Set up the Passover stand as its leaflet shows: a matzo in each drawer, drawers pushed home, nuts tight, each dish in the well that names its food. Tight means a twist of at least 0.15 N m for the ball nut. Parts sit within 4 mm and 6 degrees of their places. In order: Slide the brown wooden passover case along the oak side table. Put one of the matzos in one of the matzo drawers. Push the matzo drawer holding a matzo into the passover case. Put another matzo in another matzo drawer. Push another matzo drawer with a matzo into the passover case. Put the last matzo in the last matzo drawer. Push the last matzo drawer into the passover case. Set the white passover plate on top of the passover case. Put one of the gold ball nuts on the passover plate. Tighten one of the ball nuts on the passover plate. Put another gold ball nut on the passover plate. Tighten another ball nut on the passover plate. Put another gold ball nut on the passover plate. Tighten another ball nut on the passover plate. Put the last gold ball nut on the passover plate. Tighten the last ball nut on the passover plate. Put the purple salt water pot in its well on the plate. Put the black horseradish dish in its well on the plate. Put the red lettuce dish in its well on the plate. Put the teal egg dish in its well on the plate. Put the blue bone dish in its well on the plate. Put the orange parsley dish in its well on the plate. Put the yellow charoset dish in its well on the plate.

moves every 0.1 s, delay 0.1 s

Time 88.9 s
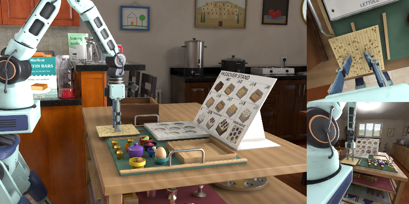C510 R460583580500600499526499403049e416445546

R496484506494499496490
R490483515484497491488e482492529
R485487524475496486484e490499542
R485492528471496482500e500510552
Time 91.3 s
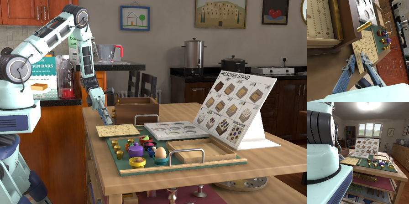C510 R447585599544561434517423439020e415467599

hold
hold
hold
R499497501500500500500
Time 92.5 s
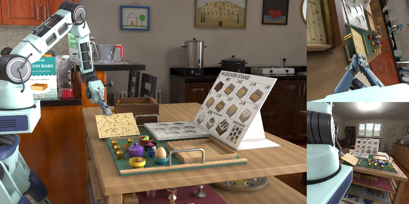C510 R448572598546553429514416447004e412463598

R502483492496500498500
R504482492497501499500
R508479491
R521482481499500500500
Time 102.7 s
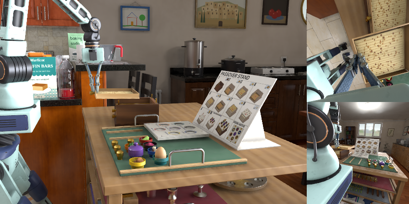C510 R429546605505600500597496522003e378431547

R464499541501500500500
R463500542
R462502542
R463506541501501500500
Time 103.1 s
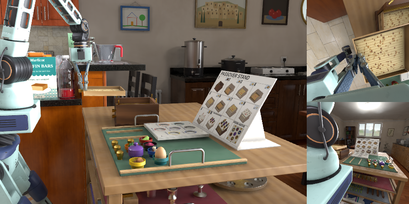C510 R412546623505600500597495522003e388433550

R465517537
R470529530
R479536520
R488537510501500499500
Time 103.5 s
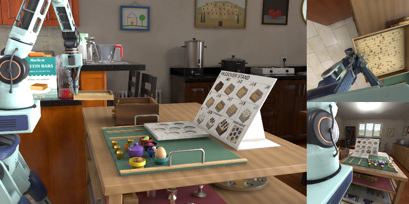C510 R400557636505600500598495521003e400438563

R496529503
R500519500
R502509499
hold
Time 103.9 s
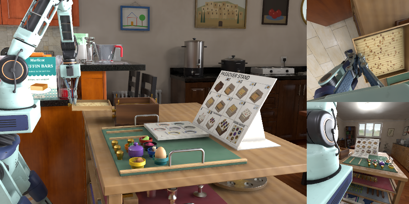C510 R399566637505600501598495521004e404441568

hold
hold
R505497501500500499500
R511496502500500498500
R511496501
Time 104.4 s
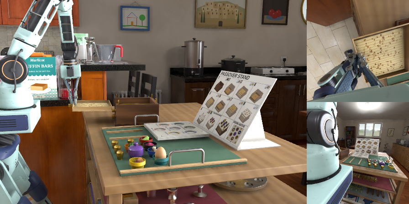C510 R400566637505600501598494521004e404441568

R508498501
R507499501
R508500501e507503499
R506500498e505502497
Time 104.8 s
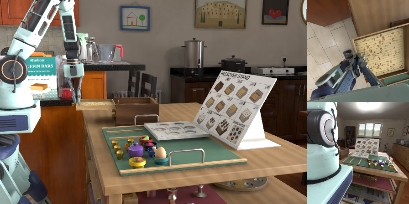C510 R404565638506600501598494521004e406442568

R504499496e500499497
R503499497e498499498
R505499500500501499500e500501500
R509500503e503503502
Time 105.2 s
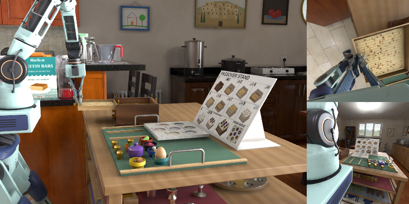C510 R406565637506600501597494521004e407442566

R511500505500502499500e505503504
R513500507500503499500e506504505
R513499508500504499500e506505505
R508499505e503503503
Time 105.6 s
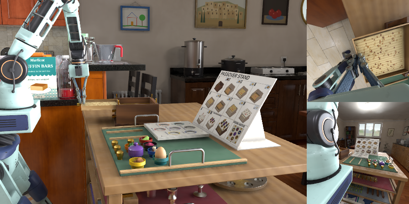C510 R410566639507600501598493518004e409444568

Re499500501
R500500500
hold
R502500500
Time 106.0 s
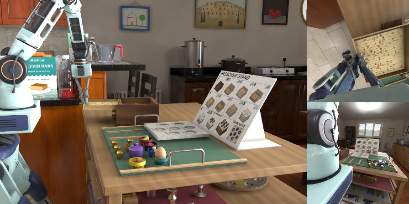C510 R412566640507600501598493516004e410445568

R510500502
R520501504
R531502505500501500500
R539502506
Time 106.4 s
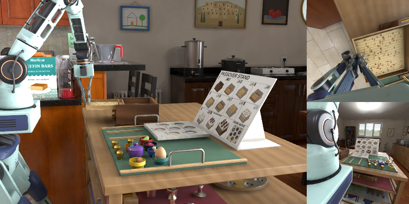C510 R418566641507600501598493516004e414447569

R544500506
R545500505
R545500505
R542501505
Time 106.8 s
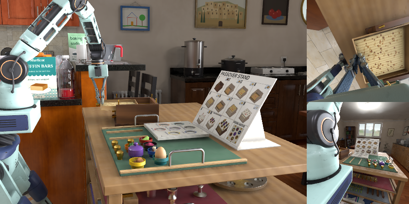C510 R435567644506600501599494516003e421452569

R533500504
R523500503
R516500502
R512501502500500499514
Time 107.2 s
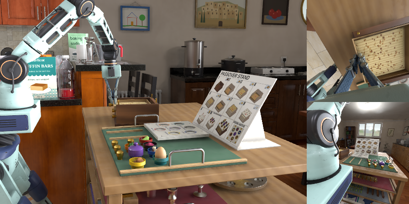C510 R449567646506600501599494516003e426457570

R507500501500500499505
hold
hold
R500500501
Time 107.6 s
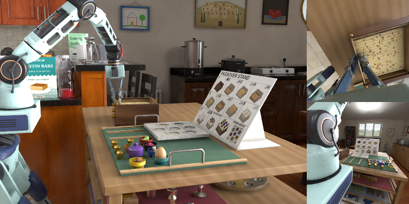C510 R453567647507600501599493516011e427459570

R502500501
R503500501
hold
R501500500
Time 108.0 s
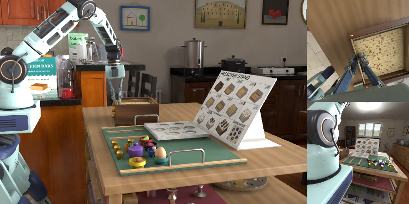C510 R453567647507600501598493516012e428459571

hold
hold
R500503500
R500504500
R500503500
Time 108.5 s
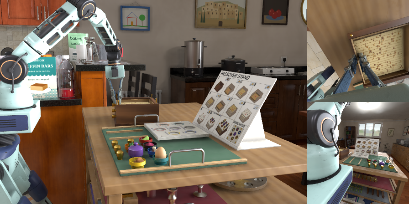C510 R453568647507600501598493516011e428459571

hold
hold
R500502501500500500507
R500502502
hold
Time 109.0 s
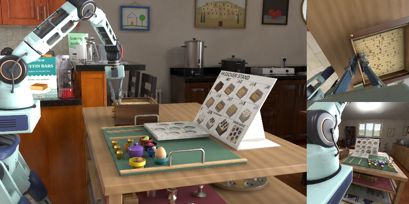C510 R453568647507600501598492516015e428459571

R500502501
R499499501
R499495501
R499489500
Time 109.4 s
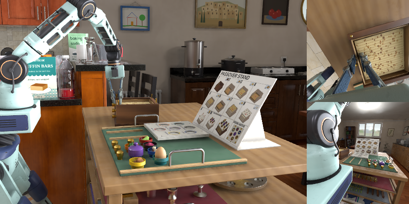C510 R453567648507600501598493516018e427459571

R500485500
R500484500
R500486501
R500491501
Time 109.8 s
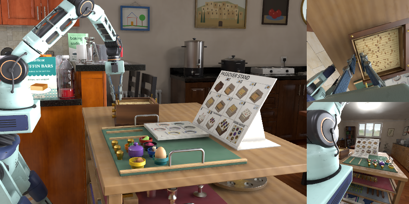C510 R453560648507600501598493516018e425456570

hold
hold
R506495494500507501505e502500494
R513490487501515501517
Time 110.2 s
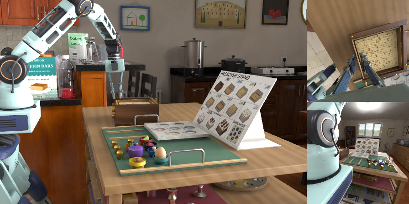C510 R453559648507600501599493515018e425456570

R523493478502526501500
R530499471502535501519
R534501467502540501500
R534500466501540501519
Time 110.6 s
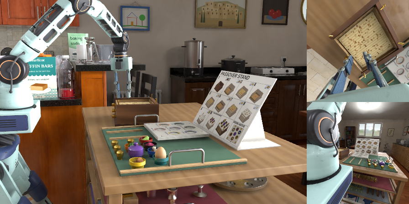C510 R464557637506600501596495472046e425454564

R533499466501541501500
R533499466501541501519
R533499465501540501500e504501489
R534500465501540500518e506503489
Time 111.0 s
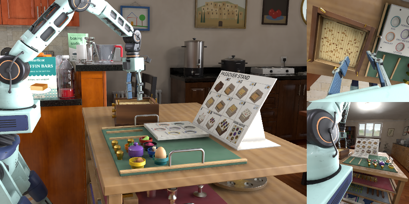C510 R478557622504600499561497421071e425453560

R535501465501540500500
R535502466501540501515
R534504467501540501500
R532507469500540500511
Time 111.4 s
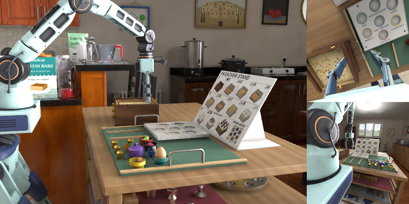C510 R494557607502600499505499400092e428455556

R532511469500540500500
R531515469500540500508
R531518469500540500500
R530521470501540500505
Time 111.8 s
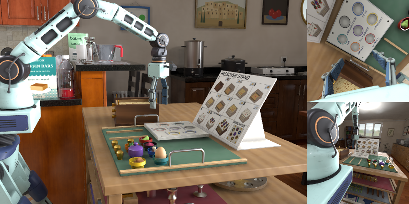C510 R508563594500600499446499416106e433460556

R530523470500540500500
R529524470500539500500
R524521478500532500500e516523496
R517515484500522499500
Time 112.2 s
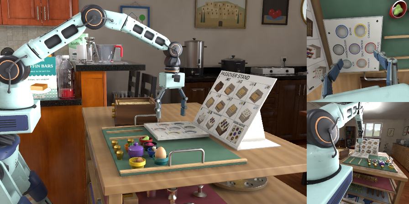C510 R521574581498600500407498465110e443473556

R509507492500511499500
R503502498500503499505
hold
hold
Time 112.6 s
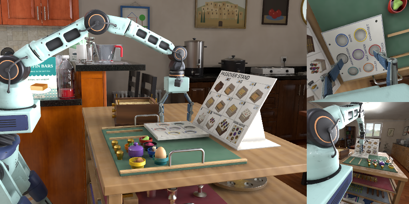C510 R524576579499600500403499474115e445475555

R500499500499500500497
hold
R500500500500500500500
hold
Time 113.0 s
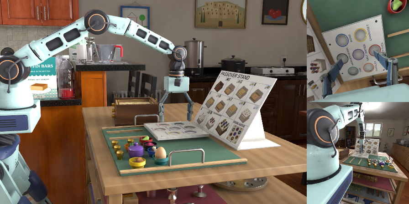C510 R524575579499600499403499474112e445475556

hold
R499509502
R499518503
R500521502
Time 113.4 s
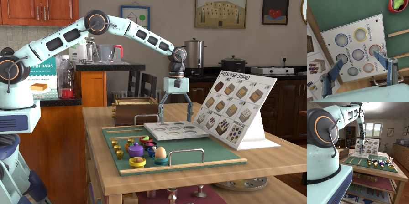C510 R523578579499600500403499474112e445476556

R501516501
R500510500
hold
hold
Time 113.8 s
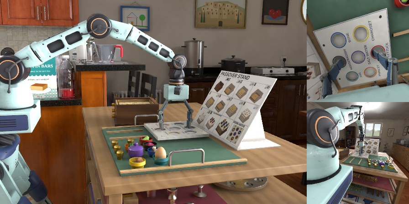C510 R524584579499600500403499474112e447479556

R500499500500500500460
R500499500500500500460
R500500500500500500460
R501500500500500500460
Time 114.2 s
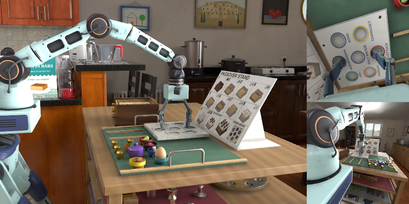C510 R523584579499600500403499474102e446479556

R501500501500500500490
R501500501500500500490
R500500501500500500490
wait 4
R500491501
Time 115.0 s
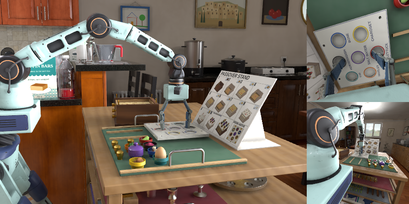C510 R523584579499600499403499474102e446479556

R500481501
R501466500
R499455500500501500500
R499450501
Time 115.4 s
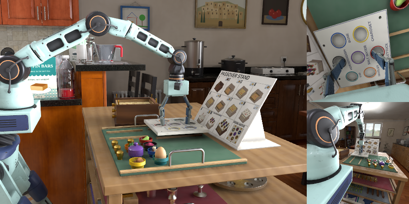C510 R523577580499600499403498474102e445476556

R498450503500502500500
R496453510500502500500
R493458520500502500500
R490471533500502500500
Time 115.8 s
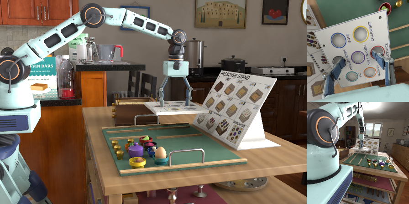C510 R523557581499600500403499477102e440469557

R488484542500502500500
R486493546500501500500
R486496546500501500500e496502518
R485498545500502500500e497504518
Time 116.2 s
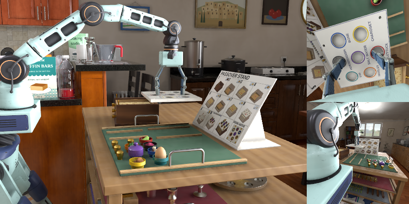C510 R517549601499600499402499480102e437468567

R485499545
R484498547501501500500
R484497546501501500500
R484497543501501500500
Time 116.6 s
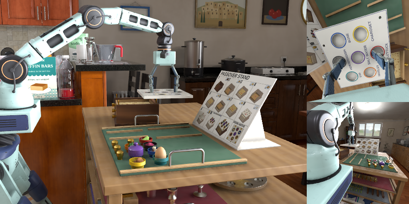C510 R511549618499600499402498482102e436470574

R485500539500501500500
R491505527500501500500
R496509513
R500506503
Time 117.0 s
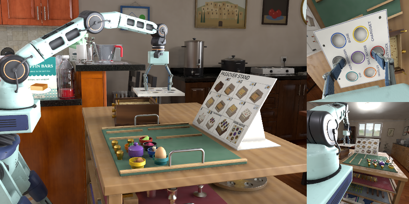C510 R505550635499600499401498484102e434474584

R499500500
hold
hold
hold
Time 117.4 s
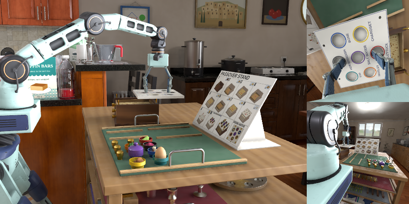C510 R505552635499600499401498484102e434475584

hold
hold
R500497499
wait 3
R492498502
R483499505
R474498509
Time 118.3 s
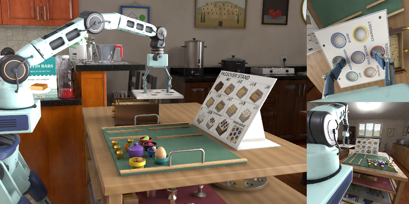C510 R502553636499600500401499484102e432472584

R470498510
R467499511
R467499511
R468499510
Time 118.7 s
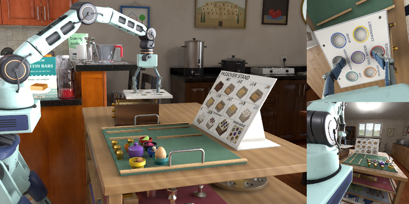C510 R490553640499600500401499484102e426465584

R469501509
R477503506
R486504504
R494505502
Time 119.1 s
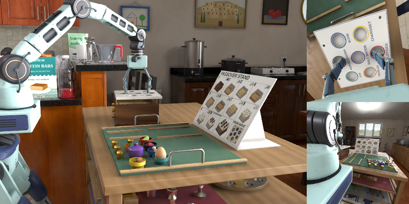C510 R478555644499600499401499484102e420459584

R497505502
hold
R499504501
hold
hold
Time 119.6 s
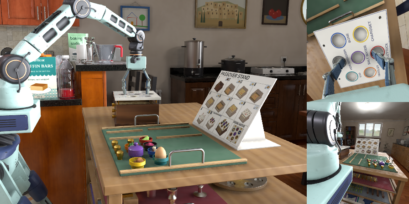C510 R478556644499600500401499484102e420459585

R501496500
R504488499
R516486495
R528491491e516513496
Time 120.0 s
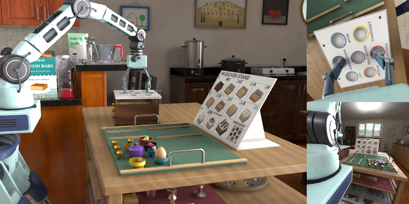C510 R480553644499600499401498484102e421460584

R535497489
R535498489
R533496489
R532497488
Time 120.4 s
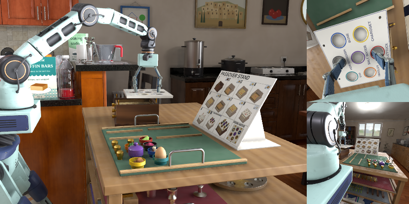C510 R494553640498600499401498484102e428466584

R529497489
R522498492
R513497496
hold
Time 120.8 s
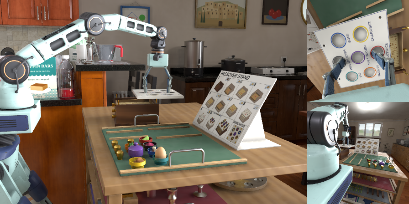C510 R505552636498600500401498484102e435476584

hold
hold
hold
hold
R492498502
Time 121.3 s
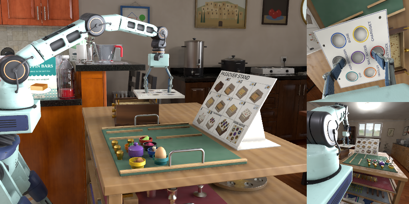C510 R505552636499600499401499484102e435476584

R483498505
R474498508
R469498509
R466499511
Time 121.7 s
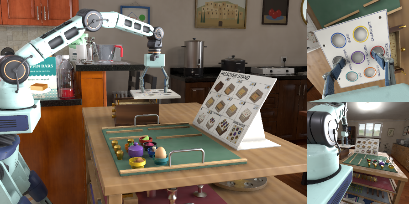C510 R499553638499600500401499484102e431470584

R465498511
R465498511
R467499509
R476501507
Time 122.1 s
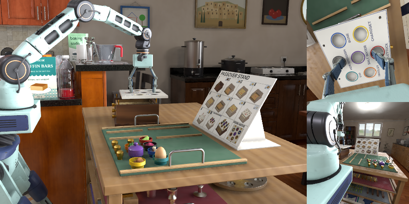C510 R483553643499600500401499484102e421460584

R486504504
R494506501
R498506500
R499503500
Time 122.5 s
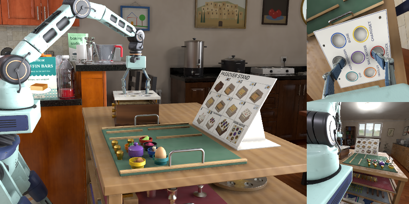C510 R477556644499600499401499484102e419459584

hold
hold
R500502500
R500507500
